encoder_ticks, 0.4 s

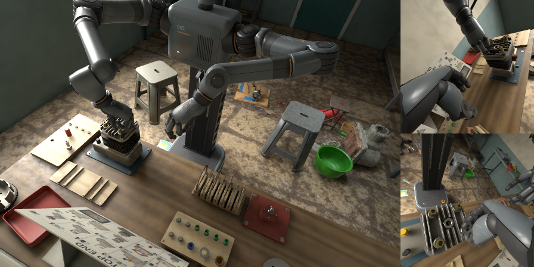R joints 92 48 -86 85 126 -77 -80, 567 -76 199, 14 -17 -98, -62 75 -22, 5, tips 17 37 123, 24 55 124, 6 61 125, -13 41 63. L joints 76 90 -76 138 72 -47 40, 505 144 243, 0 0 -100, -83 57 0, 47, tips 17 -15 124, 26 -78 125, 6 -78 125, -13 -40 66. Torso joints 686. Base. Camera 1014 400 832, -65 -24 -72, -43 90 9
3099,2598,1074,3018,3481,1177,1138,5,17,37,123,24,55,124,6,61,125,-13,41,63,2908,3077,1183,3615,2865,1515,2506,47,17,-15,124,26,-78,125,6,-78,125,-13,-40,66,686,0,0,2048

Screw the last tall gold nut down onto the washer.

3184,2711,935,3204,3370,1489,1770,0,19,54,116,23,48,121,6,49,120,-13,41,60,2908,3075,1183,3612,2866,1515,2504,47,16,-15,124,26,-79,125,6,-79,125,-13,-40,66,686,0,0,2048
